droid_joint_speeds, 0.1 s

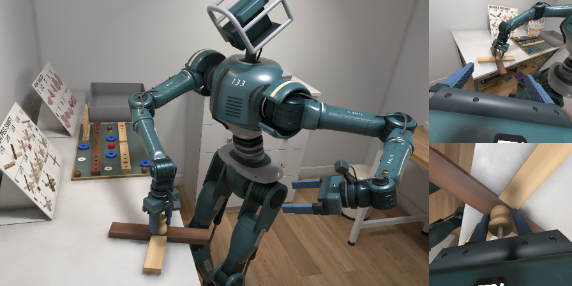R joints 74 -6 -104 72 -102 74 -24, 407 101 49, 0 0 -100, 97 25 0, 50. L joints 89 136 -101 113 -24 77 -96, 209 426 302, 49 -79 -37, -85 -53 0, 110. Torso joints 462. Base. Camera 838 882 796, -55 -71 -44, -81 58 10

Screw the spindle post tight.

[0.08, 0.01, -0.11, 0.04, 0.06, -0.10, -1.90, 0.54, 0.00, 0.00, 0.00, 0.00, 0.00, 0.00, 0.00, 0.00, 0.000, 0.000, 0.000, 0.00]
